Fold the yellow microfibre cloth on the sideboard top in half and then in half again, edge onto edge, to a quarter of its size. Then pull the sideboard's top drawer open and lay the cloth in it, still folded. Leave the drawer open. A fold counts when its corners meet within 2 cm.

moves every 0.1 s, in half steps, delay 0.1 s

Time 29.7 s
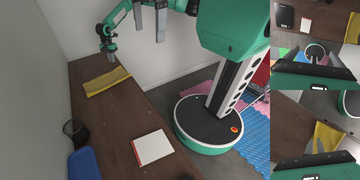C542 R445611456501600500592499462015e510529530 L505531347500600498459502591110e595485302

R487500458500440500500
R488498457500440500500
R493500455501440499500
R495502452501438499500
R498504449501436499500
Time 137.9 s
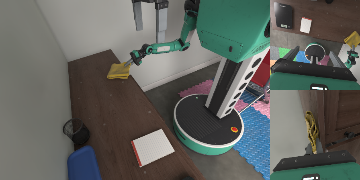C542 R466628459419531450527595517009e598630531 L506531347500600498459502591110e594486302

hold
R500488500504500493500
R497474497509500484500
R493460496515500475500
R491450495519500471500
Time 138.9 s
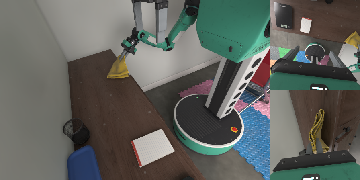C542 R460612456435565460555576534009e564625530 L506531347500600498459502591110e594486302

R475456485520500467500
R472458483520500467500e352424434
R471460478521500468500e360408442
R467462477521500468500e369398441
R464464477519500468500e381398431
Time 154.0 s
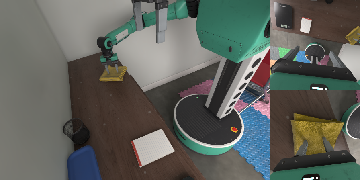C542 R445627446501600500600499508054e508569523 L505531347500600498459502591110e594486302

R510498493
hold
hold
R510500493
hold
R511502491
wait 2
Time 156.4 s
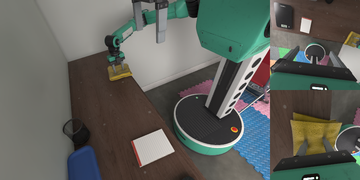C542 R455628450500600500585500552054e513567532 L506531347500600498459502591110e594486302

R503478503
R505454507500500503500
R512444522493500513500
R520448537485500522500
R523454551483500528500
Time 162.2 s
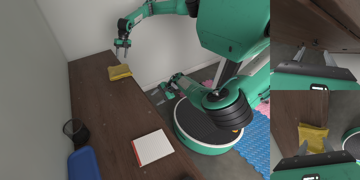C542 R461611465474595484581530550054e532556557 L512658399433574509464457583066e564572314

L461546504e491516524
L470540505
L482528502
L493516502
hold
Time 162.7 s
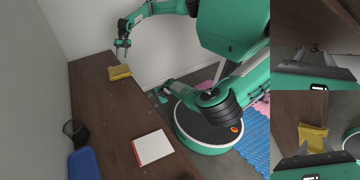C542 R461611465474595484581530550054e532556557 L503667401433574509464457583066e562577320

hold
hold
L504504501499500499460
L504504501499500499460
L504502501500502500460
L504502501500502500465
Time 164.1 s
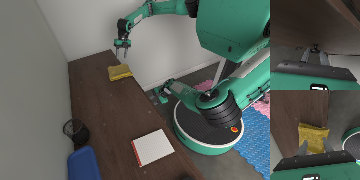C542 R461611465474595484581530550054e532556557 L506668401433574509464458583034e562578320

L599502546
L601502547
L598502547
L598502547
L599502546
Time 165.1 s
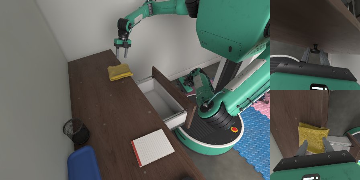C542 R461611465474595484581530550054e532556557 L550668421432573508463458583034e572604330

L550504525
L530504514
hold
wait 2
L503498500500500500500
hold
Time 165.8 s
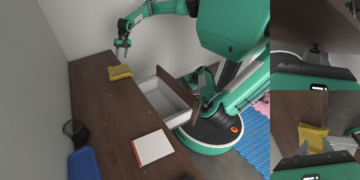C542 R461611465474595484581530550054e532556557 L557668424432573508463458583034e576609334

hold
hold
hold
Re460546455
Re461564451
Re466572452
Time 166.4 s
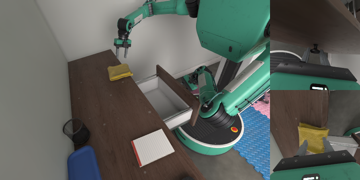C542 R461611465474595484581531550054e532557556 L557668424433574508463458583034e576609334

R502500504e467574450
Re467578448
Re468584443
R502500504499502501500e471588440
Re472592436
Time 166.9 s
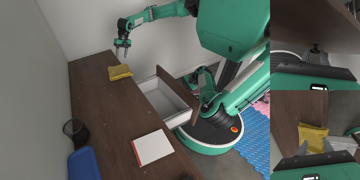C542 R461611465474595484581530550054e533568555 L557668424433574508463458583034e576609334

Re472594430
R502500504e474598425
Re476602417
Re475602409
Re477596407
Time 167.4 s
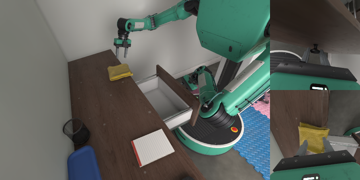C542 R461611465474595484581531550054e535585549 L557668424433574508463458583034e576609334

Re478588403
R503500503e476582399
Re476574396
R503500500500502503540e476562399 L503498500500500503532
R504502501497502506540e482536431
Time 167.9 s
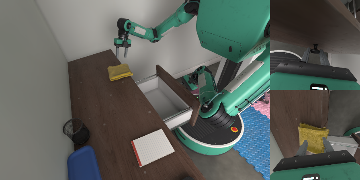C542 R461611465474595483581531550054e538605535 L557668424433574508463458583034e576609334

R507504501495500512540e489510474
R510506507492500514530e499494504 L511506502499500499500
R513506509489500517500e507500507 L520502505500502497500e512496470
R513508509487500520500 L533488500e524506459
R514510508487500520500 L545472490e521500454
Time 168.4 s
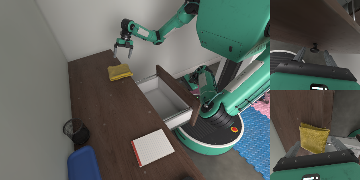C542 R463612466465591479578541548110e545609536 L558667424433574509464457583066e577610334

R514510505485500519500 L561464472e516486447
R514510508485500519500 L577468455e534488428
R514510508488500519500 L580482437e563496403
R516510506488502519500 L575498422e594498380
R514510508487502520500 L564508410e617486365
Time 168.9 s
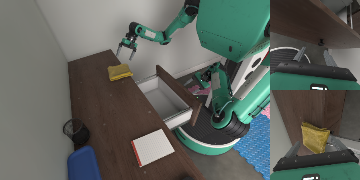C542 R465615467449580468568560542110e561615541 L574658415433574509464457583066e588615324

R516512509487500520500 L554512403e608460363
R516516509488500519500 L549512400e605438366
R514518508488500519500 L546512403e613426373
R513520507487500520500 L547512402e631414382
R514520508487500520500 L547512402e628402395
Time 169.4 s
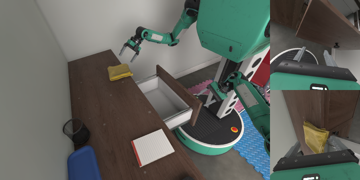C542 R468618469436566461556575535110e579621542 L587660389433574509464457583066e621611295

R516522509488500519500e517534458 L547514399e620388409
R515522511488500519500e515534454 L546514401e609382426
R513522509485500519500e511528461 L546512401e594376440
R513522509485500519500e507520471 L547512399e579376453
R516524509488502519500e503516476 L546514401e578384469
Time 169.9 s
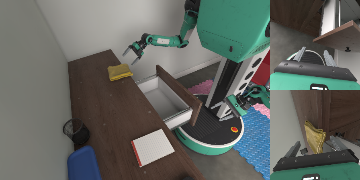C542 R471623470426548454541587526110e598626537 L598662362433573509464457583066e656587275

R516524509488502519500e499514480 L544514402499500499500e580394484
R513520509488500516500e485514484 L539512419e559416492
R510514510492500512500 L532512439e531442496
R506510508496500507500 L519510468
L511508488
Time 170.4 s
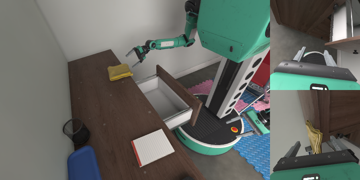C542 R474627472420533450528594517110e609625537 L607663341433574509464457583066e676563271

hold
hold
R486504492
R467506480
R455508475
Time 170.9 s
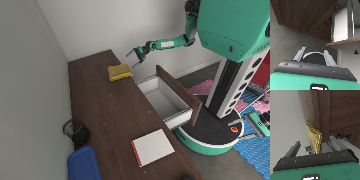C542 R473627471419531450526595516110e608625537 L608664338433574509464457583066e677562272

R455506475
R464500477 L506506500
R471494484
R486488492
R496480499
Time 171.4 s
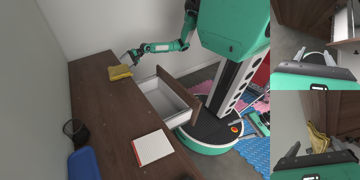C542 R463628465419531450526595516110e596631530 L607664338433574509464457583066e677562272

R502474504
R503470506
R504472504
R503474503
R499480501
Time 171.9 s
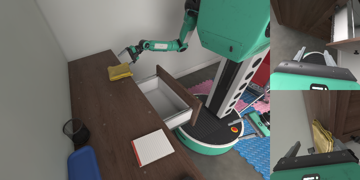C542 R461620464419531450526595516110e593631529 L608664338433574509464457583066e677561272

R494486500
R490492496
R488496495
R493500499
hold
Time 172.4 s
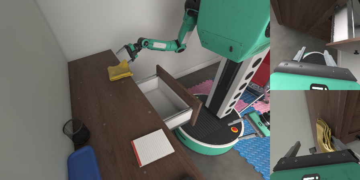C542 R459616462419531450526595516110e588632528 L607664338433574509464457583066e677561272

hold
hold
hold
hold
R506518505500500500460
R510532510500500500460
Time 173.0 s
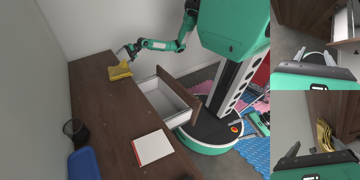C542 R458615462419531450526595516110e588632528 L607664338433574509464457583066e677561272

R512538511499500499460
R513536509499500499460
R512532508499500501460
R509530508500500500460
R507522507500502500472
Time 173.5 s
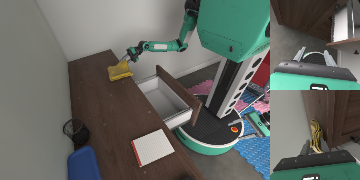C542 R460623463419531450526595516028e593631530 L607664338433574509464457583066e677561272

R504512504e459516468
Re455514469
hold
R503504506
hold
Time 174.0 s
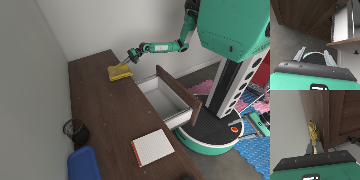C542 R461626464419531451526595516009e595631529 L607664338433574509464457583066e677561272

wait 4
R503506506
hold
hold
hold
R500494503503500494500
R497482500508500486500
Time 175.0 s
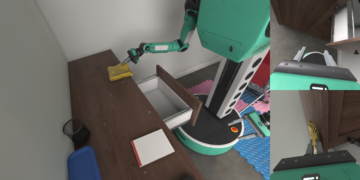C542 R461626464419531451526595516009e595631529 L607664338433574509464457583066e677561272

R493468496515500478500
R490462496517500472500
R486456495519500471500
R484456494519500468500
R481456491519500468500e335464470
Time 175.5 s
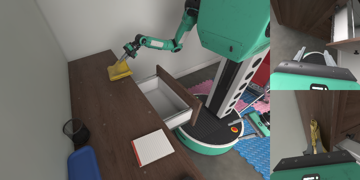C542 R459619462426549454542587526009e578629529 L607664338433574509464457583066e677561272

R478458488520500467500e334456458
R477458487520500467500e340446450
R477456487519500468500e346438442
R475460485519500468500e357438433
R474462484519500468500e365424437
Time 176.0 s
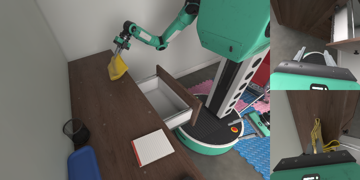C542 R452605458445577467565564540009e546618527 L607664338433574509464457583066e677562272

R470464483519500468500e372406447
R470464483519500468500e382396448
R470464483519500468500e391396438
R468464481517500470500e399398426
R464460477517500470500e406398410
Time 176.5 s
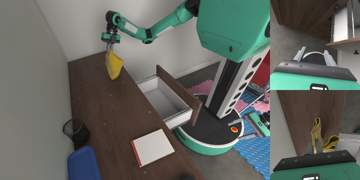C542 R443595453470594482580535549009e520595521 L607664338433574509464457583066e677561272

R461456472517498470500e412394394
R466448460519496471500e419384381
R477446451517494475500e431392371
R508456445509482487500e453422394
R541472438503468497500e473456420
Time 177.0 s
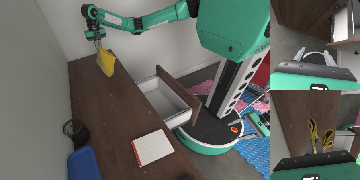C542 R433584445497600499585503553009e502569507 L607664338433574509464457583066e677562272

R565484435500462503500e482474440
R578488430499458501500e482468448
R581488428499458501500e483456454
R581490430497458500500e483450454
R581492433497458500500e484450452
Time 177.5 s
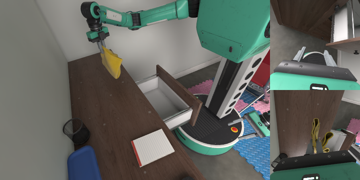C542 R445581431500600501567499574009e500560506 L607664338433574509464457583066e677561272

R578494436497458500500e484450447
R580494440497460500500e484446444
R584496442499462499500e485460440
R586498446499464499500
R587500450499466499500
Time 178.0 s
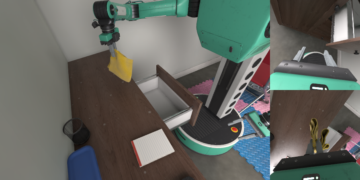C542 R464580415500600501540499592009e498545505 L607664338433574509464457583066e677562272

R585500453499468499500e486500430
R585502456499468499500e489486432
R585502456499468499500e489494430
R585502456499470499500e490508425
R585500456499470499500
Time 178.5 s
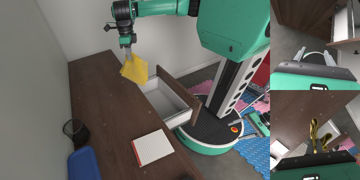C542 R485580402500600500512500599009e497541497 L608664338433574509464457583066e677561272

R585502456500470500500
R585500456500468500500
R586502457500468500500
R586502457499470499500
R582502459500470497500
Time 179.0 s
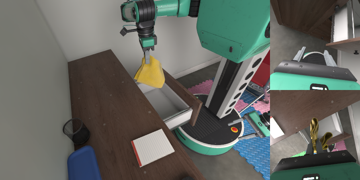C542 R507581390499600500484500599009e495541483 L607664338433574509464457583066e677561272

R575500463500472497500
R564500469500476500500
R550500475500482500500
R539500482500486500500
R525500491499492499500
